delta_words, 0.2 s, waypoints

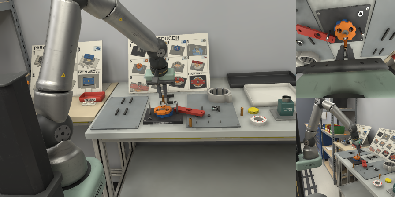R 20 430 1054, 5 95 32, -99 0 14, 9. Base. Camera 518, -4 39 92, 100 10 0

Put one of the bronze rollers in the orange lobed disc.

R down 1 tipaway 0 close 9
